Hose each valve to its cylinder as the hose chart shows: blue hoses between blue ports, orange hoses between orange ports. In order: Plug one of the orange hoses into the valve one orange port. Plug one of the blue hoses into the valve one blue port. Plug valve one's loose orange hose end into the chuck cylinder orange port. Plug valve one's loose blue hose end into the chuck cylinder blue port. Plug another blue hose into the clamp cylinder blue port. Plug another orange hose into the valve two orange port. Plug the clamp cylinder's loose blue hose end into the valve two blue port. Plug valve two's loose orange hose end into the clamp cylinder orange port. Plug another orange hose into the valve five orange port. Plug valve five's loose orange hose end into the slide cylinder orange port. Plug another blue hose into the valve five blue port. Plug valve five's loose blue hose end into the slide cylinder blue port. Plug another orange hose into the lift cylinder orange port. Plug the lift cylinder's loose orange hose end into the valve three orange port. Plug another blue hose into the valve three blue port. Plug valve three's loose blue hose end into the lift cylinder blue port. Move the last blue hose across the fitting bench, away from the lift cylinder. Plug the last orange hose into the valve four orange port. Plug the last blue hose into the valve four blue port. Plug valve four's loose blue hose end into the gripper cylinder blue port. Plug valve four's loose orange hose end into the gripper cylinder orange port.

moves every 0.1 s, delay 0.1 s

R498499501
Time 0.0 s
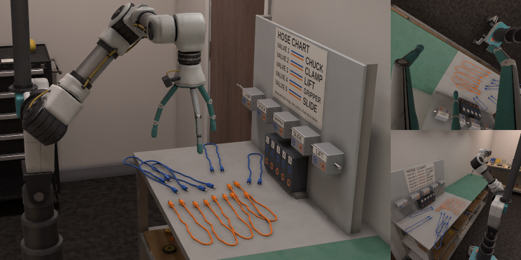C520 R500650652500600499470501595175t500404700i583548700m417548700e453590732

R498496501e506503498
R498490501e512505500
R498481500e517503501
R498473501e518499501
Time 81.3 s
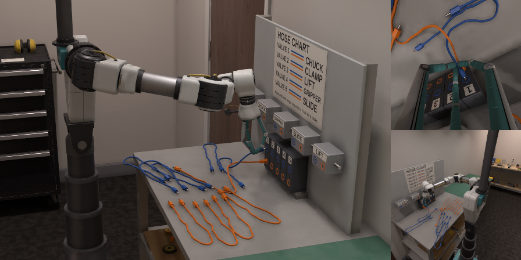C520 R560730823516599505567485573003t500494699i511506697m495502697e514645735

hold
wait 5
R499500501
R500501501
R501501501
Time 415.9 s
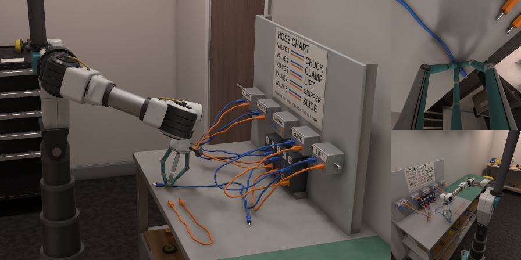C520 R480752795473596502413476457002t500497698i510507697m495504698e489657706

R486492509500508500500t500502500
R482489516500511500500e502497505
R479488526500512500500i486492494e503499512
R478488535500513500500
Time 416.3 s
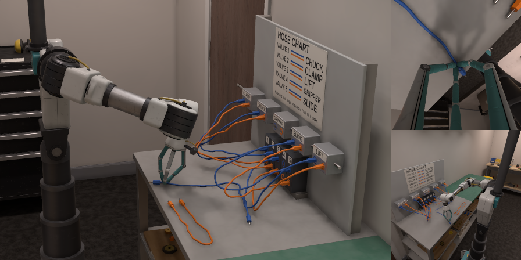C520 R475749799473596505409476466001t500495699i509505697m495503698e489657706

R478490543500513500500
R478491548500513500500
R479492550500513500500
R478492551500512500500
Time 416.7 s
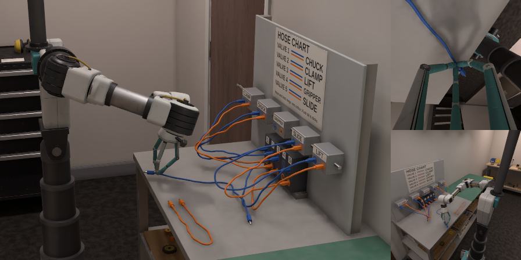C520 R469746814474596509405476480001t500495699i509504697m495502698e491659716

R479492551500512500500
R479492551501513500500
R479492551501513500500e498504541
R478492550501513500500
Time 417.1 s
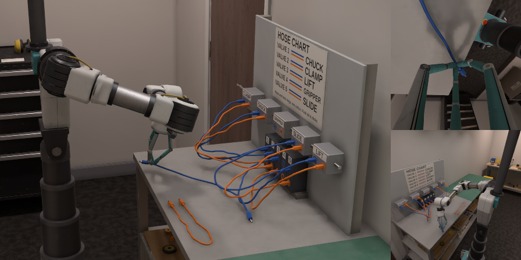C520 R462744831476596512403476495001t500495699i509504697m495502698e491662731

R479492548500512499500
R481493545500511499500
R485494536501509500500
R488496526501506500500
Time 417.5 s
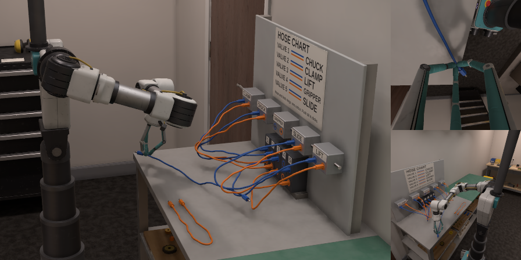C520 R455741848478596515403477508001t500495699i509504697m495502698e489663745

R493497514501504500500
hold
hold
hold
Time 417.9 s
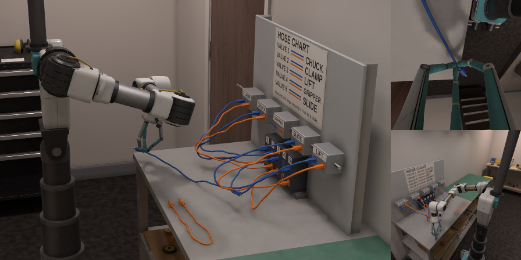C520 R453741853479596517404476513001t500495699i509504697m495502698e488664751

hold
R495501497
R490503492500499500500
R482507485
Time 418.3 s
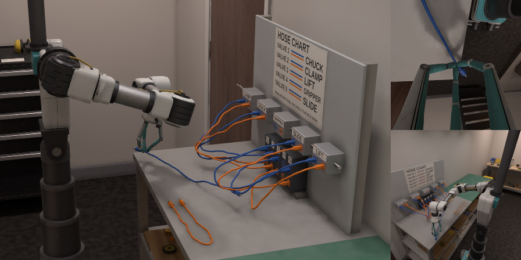C520 R453741852479596517404476513001t500495699i509504697m495502698e488664750

R475510478
R470512473499499500500
R468512470499498500500
R467511469499496500500
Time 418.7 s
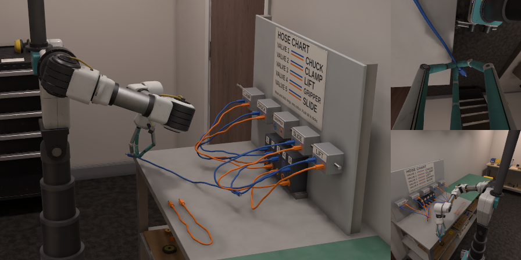C520 R445744845478596517404476512001t500495699i509504697m495502698e488667746

R467510468500495500500
R469508467500493500500
R469507466500491500500
R470506466499490500500
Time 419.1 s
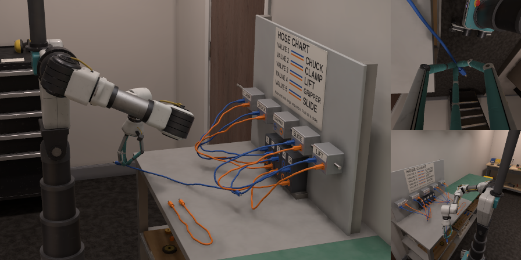C520 R434748833478596515403477505001t500495699i509504697m495502698e487671739

R472505466499490501500
R474504466499490501500i485493494
R475503466500491501500
R476502467500491500500
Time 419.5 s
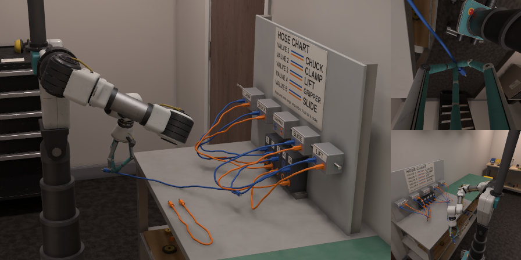C520 R425750821476596512403476494001t500495699i509504697m495502698e487673733

R478501470500492500500
R483501476500493500500
R487501483
R493500491499497500500
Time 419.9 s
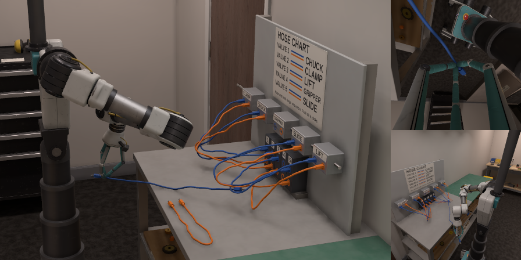C520 R418751811475596511404476485001t500495699i509504697m495502698e486674727

R496500496499499500500
hold
hold
R499499501
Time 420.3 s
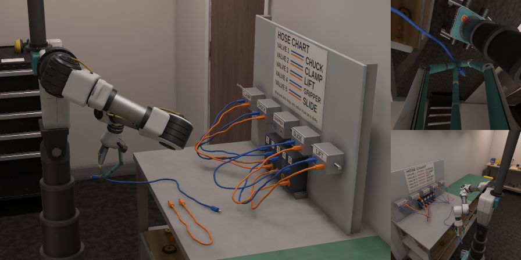C520 R417751809474596510404476484001t500494699i509504697m495502698e486674726

hold
hold
hold
hold
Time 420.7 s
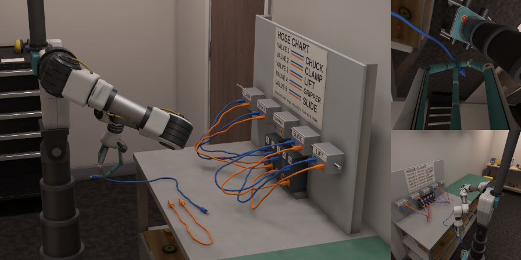C520 R417751809474596509404476484001t500494699i509504697m495502698e486674727

hold
hold
hold
hold
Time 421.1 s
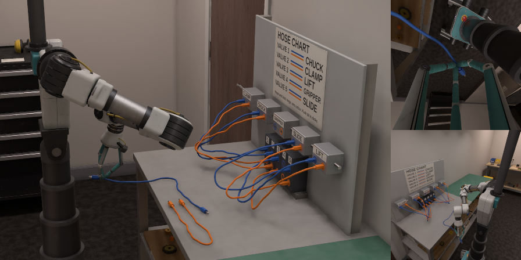C520 R417751809474596509404476484001t500494699i509504697m495502698e486674727

hold
hold
hold
hold
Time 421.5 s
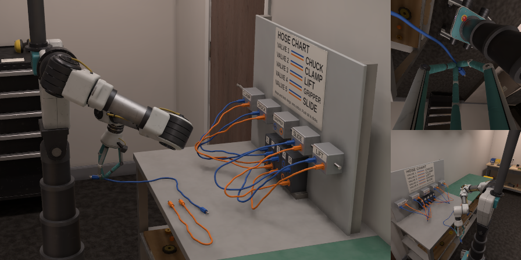C520 R417751809474596509404476484001t500494699i509504697m495502698e486674727

hold
hold
hold
hold
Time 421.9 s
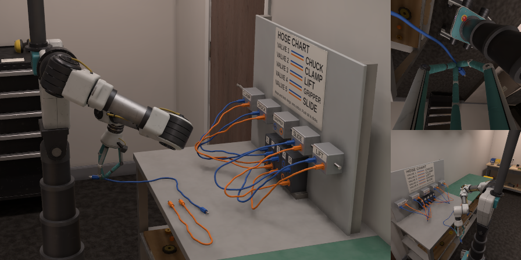C520 R417751809474596509404476484001t500494699i509504697m495502698e486674727

hold
hold
hold
hold
R505494503
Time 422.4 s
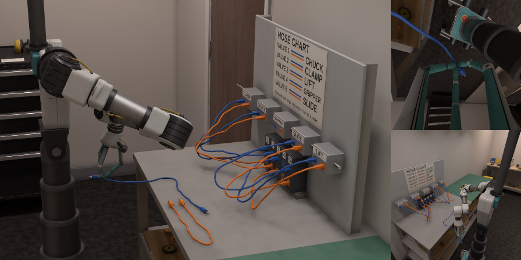C520 R417751809474596509404476484001t500494699i509504697m495502698e486674727

R512487507500499499500
R525476514
R535466520500498500500
R543459524500498500500
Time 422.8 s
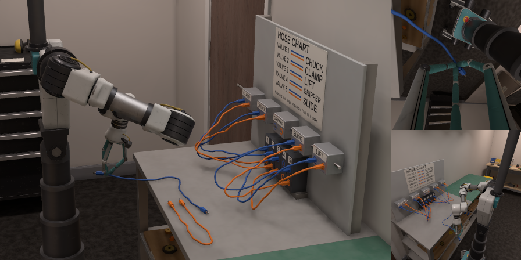C520 R422746812475596509404477483001t500494699i509504697m495502698e488671727

R547455526500497500500
R549453526500497500500
R549452527500497500500
R549452527500497500500
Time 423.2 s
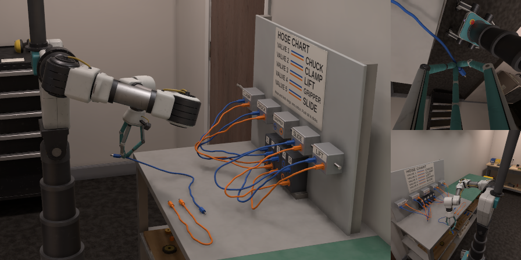C520 R439731820474596509405476480001t500494699i509504697m495502698e493657729

R549452527e507462510
R547453529500498500500
R543455532
R533460541500501500500
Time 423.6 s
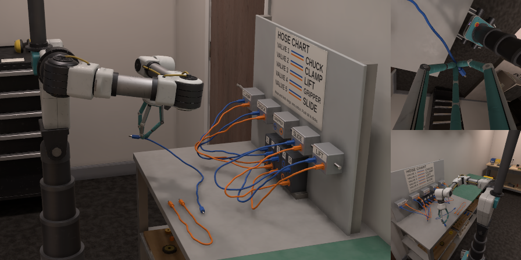C520 R456715829474596508406476477001t500494699i509504697m495502698e495644733

R524465550500504499500
R513470559500508499500
R506474566500510499500
R502476569500511499500e485483559
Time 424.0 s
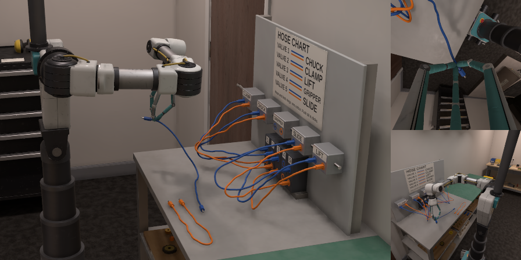C520 R465703847474596509405476482001t500494699i509504697m495502698e495637746

R501476569500511499500i485493493
R502477568500511499500
R501481564501511500500
R499493551501510499500
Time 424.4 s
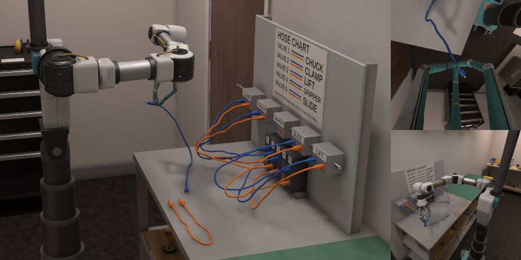C520 R466695870476596511403476495001t500494699i509504697m495502698e488631768

R496509533501510499500
R492532510501510499500e498516503
R490549491501510500500e507526486
R489561479501509500500e512530474
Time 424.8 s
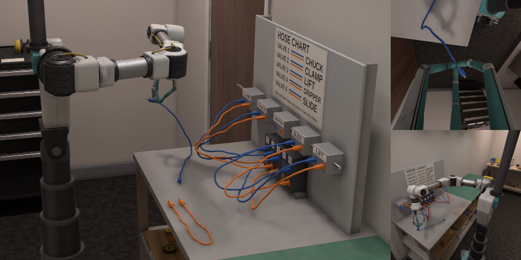C520 R465700881478596515403476506001t500494699i509504697m495502698e483632779

R488565473501509500500
R487566473500509500500
R487565474500509500500
R489561478500508500500
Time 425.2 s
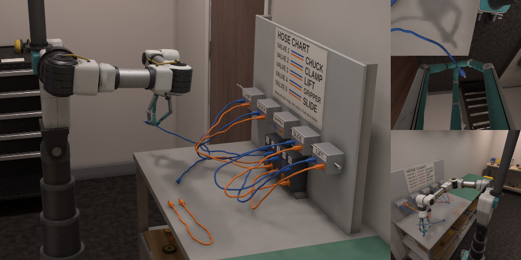C520 R461722873479596517404476517001t500494699i509504697m495503698e487643770

R491554482500506500500
R496545490500504500500
R499536496e496518498
R502530501e495513502
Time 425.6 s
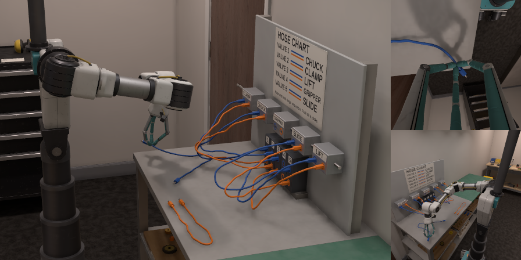C520 R459741867480596519406476523001t500494699i509504697m495503698e487655764

R502525502
R501519503
R501514502
hold
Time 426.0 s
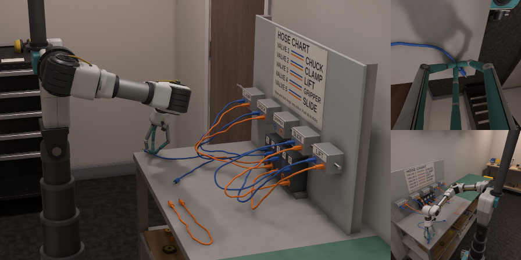C520 R460749868480596519406476524001t500494699i509504697m495503698e485659765

hold
hold
hold
Rt500499500i511508502m500501501
hold
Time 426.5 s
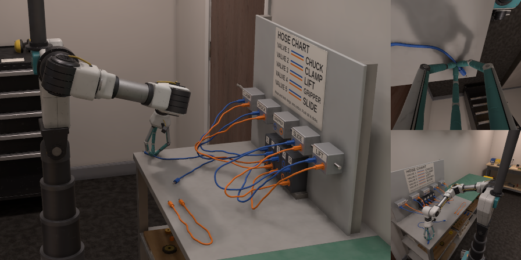C520 R460751868480596519406476524001t500494699i509504697m495503698e485660765

Ri512508502
hold
Rm500499500
hold
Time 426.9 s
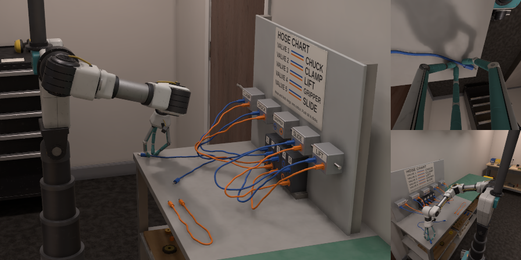C520 R461751868480596519406476524013t500493699i522512699m494504699e485660765

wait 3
R498496500500500499500
R498491500500500498500
R498482500499498497500
R499475498498496496500
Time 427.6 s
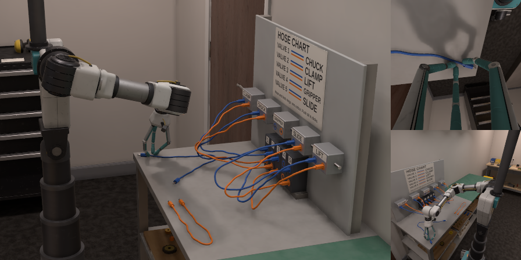C520 R460749868482596519406477524014t500493699i522513699m494504699e485659765

R501470491497495495500
R505470480497495494500
R510472464496495494500
R514475451496496494500e518473464
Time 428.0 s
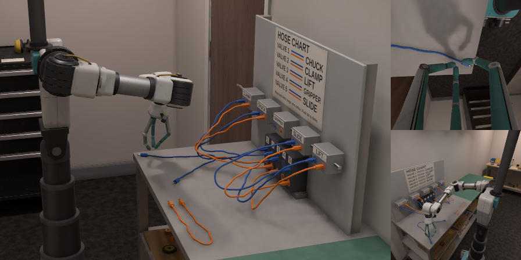C520 R462740863487598516403484519014t500493699i522513699m494504699e487653764

R517478441495497494500e518474457
R518481437495498495500
R518484435495499495500
R519485435495500496500
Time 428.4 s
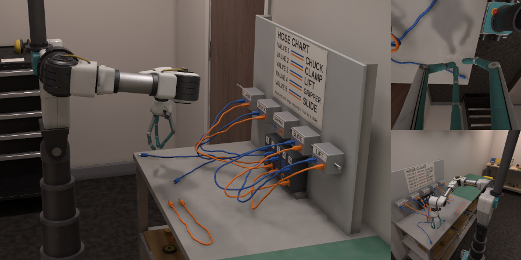C520 R468733843493599510402491516014t500493699i522513699m494503699e493644750

R519488434496501497500
R520490434497503499500
R520493433498506500500e499488430
R521495433500508501500
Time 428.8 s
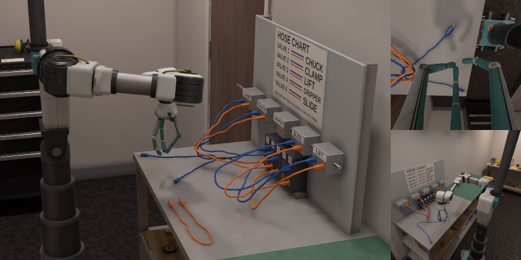C520 R476729820497600507402495519014t500493699i522513699m494504699e496640729

R520498432501510502500
R520500432502511502500
R520503432503513503500
R521505432504514504500e467500420
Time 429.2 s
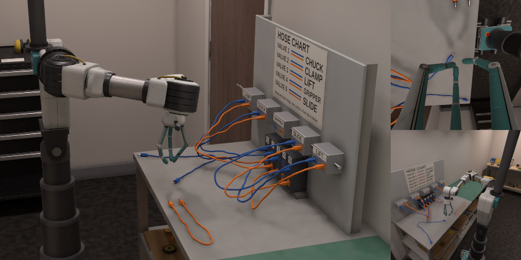C520 R483728796496599510405493530014t500493699i522513699m494503699e492638703

R521507432505515505500e461499423
R521509432506516505500e456499428
R520512434505516505500e454499434
R519515437505516504500
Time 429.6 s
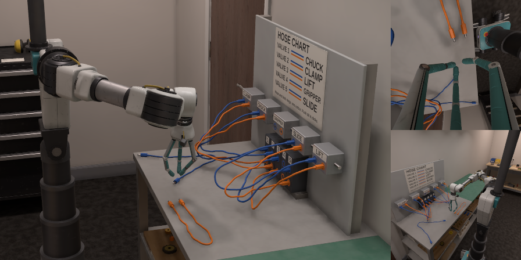C520 R491731773492598517412485546014t500493699i522513699m494503699e479638676

R516517446505514504500
R512520457504513503500
R508519473503510502500
R504516486501507501500
